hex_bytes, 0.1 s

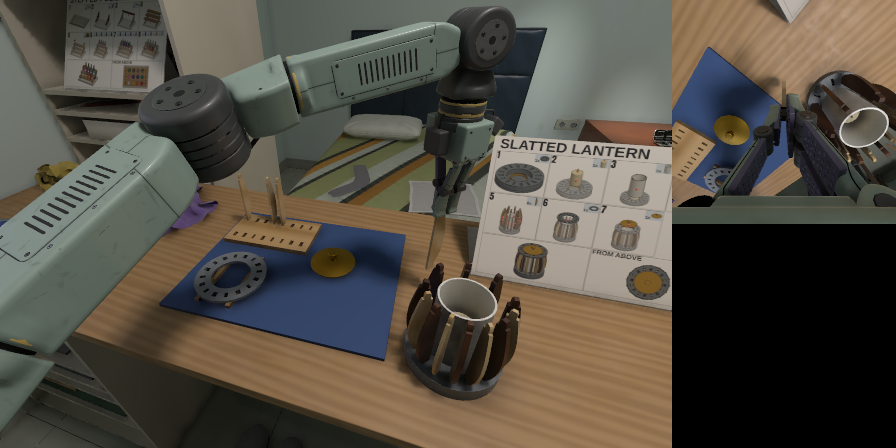R 177 277 458, 0 100 0, 42 0 -91, 5. Base. Camera 1265, -1 57 82, 100 2 0

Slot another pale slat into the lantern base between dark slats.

8A093B81480B7F38F7FFF800800800
